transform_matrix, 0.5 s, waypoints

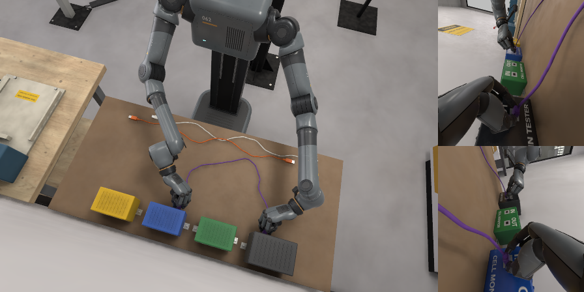R 767 45 60, 71 11 -69, 17 93 31, 4, tips 10 31 123, 24 57 124, 6 45 63, -14 43 56. L 750 387 62, 71 -3 -70, -25 92 -29, 4, tips 11 -32 123, 25 -59 124, 6 -45 64, -14 -43 57. Base. Camera 883 188 1085, -36 -7 -93, -31 95 5
right matrix: -0.681 0.167 0.713 0.767 0.340 0.935 0.106 0.045 -0.649 0.314 -0.693 0.060; gripper: 0.004; thumb: 0.010 0.031 0.123; index: 0.024 0.057 0.124; middle: 0.006 0.045 0.063; ring: -0.014 0.043 0.056
left matrix: -0.661 -0.248 0.708 0.750 -0.383 0.923 -0.034 0.387 -0.645 -0.294 -0.705 0.062; gripper: 0.004; thumb: 0.011 -0.032 0.123; index: 0.025 -0.059 0.124; middle: 0.006 -0.045 0.064; ring: -0.014 -0.043 0.057
base: 0.000 0.000 0.000

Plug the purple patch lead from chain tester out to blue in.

right matrix: -0.693 0.280 0.664 0.734 0.404 0.914 0.036 0.002 -0.597 0.293 -0.747 0.105; gripper: 0.017; thumb: 0.014 0.022 0.123; index: 0.026 0.068 0.125; middle: 0.006 0.043 0.070; ring: -0.014 0.042 0.061
left matrix: -0.627 -0.412 0.662 0.728 -0.510 0.859 0.052 0.400 -0.590 -0.304 -0.748 0.100; gripper: 0.017; thumb: 0.015 -0.022 0.123; index: 0.026 -0.069 0.125; middle: 0.006 -0.044 0.069; ring: -0.014 -0.041 0.063
base: 0.000 0.000 -0.001
